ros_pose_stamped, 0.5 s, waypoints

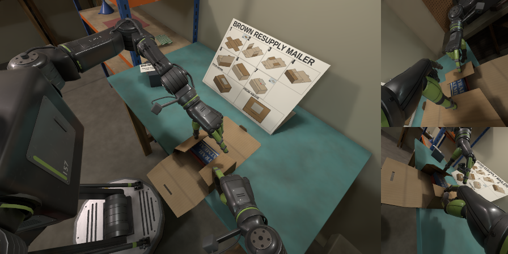R 484 -154 39, 6 33 -94, 9 94 33, 0, tips 33 78 95, 29 110 121, 6 40 64, -10 38 59, -22 38 54. L 481 -22 103, 17 -28 -94, -53 78 -33, 72, tips 15 13 123, 15 -106 124, 6 -43 75, -10 -40 66, -21 -39 60. Base. Camera 327 -287 591, 18 57 -80, 96 -27 3
right_pose: {position: {x: 0.4838, y: -0.1538, z: 0.0387}, orientation: {x: 0.050, y: 0.985, z: 0.166, w: 0.020}}
right_gripper: {position: 0.0000}
right_thumb: {thumb_x: 0.0332, thumb_y: 0.0781, thumb_z: 0.0948}
right_index: {index_x: 0.0290, index_y: 0.1101, index_z: 0.1210}
right_middle: {middle_x: 0.0056, middle_y: 0.0403, middle_z: 0.0639}
right_ring: {ring_x: -0.0097, ring_y: 0.0379, ring_z: 0.0587}
right_little: {little_x: -0.0223, little_y: 0.0377, little_z: 0.0542}
left_pose: {position: {x: 0.4814, y: -0.0218, z: 0.1029}, orientation: {x: -0.286, y: 0.943, z: -0.163, w: 0.043}}
left_gripper: {position: 0.0722}
left_thumb: {thumb_x: 0.0148, thumb_y: 0.0126, thumb_z: 0.1226}
left_index: {index_x: 0.0153, index_y: -0.1057, index_z: 0.1235}
left_middle: {middle_x: 0.0062, middle_y: -0.0434, middle_z: 0.0747}
left_ring: {ring_x: -0.0095, ring_y: -0.0403, ring_z: 0.0662}
left_little: {little_x: -0.0212, little_y: -0.0389, little_z: 0.0601}
base: {forward: 0.0000, left: 0.0000, turn_left: 0.000}

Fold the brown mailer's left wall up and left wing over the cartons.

right_pose: {position: {x: 0.4830, y: -0.1546, z: 0.0346}, orientation: {x: 0.053, y: 0.986, z: 0.160, w: 0.019}}
right_index: {index_x: 0.0286, index_y: 0.1029, index_z: 0.1236}
right_middle: {middle_x: 0.0055, middle_y: 0.0395, middle_z: 0.0645}
right_ring: {ring_x: -0.0097, ring_y: 0.0381, ring_z: 0.0588}
right_little: {little_x: -0.0221, little_y: 0.0378, little_z: 0.0544}
left_pose: {position: {x: 0.4796, y: -0.0258, z: 0.0785}, orientation: {x: -0.260, y: 0.960, z: -0.101, w: 0.024}}
left_gripper: {position: 0.0711}
left_thumb: {thumb_x: 0.0156, thumb_y: 0.0111, thumb_z: 0.1233}
left_index: {index_x: 0.0152, index_y: -0.1065, index_z: 0.1234}
left_middle: {middle_x: 0.0059, middle_y: -0.0434, middle_z: 0.0742}
left_ring: {ring_x: -0.0095, ring_y: -0.0402, ring_z: 0.0661}
left_little: {little_x: -0.0209, little_y: -0.0389, little_z: 0.0601}
base: {forward: -0.0003, left: 0.0003, turn_left: 0.000}
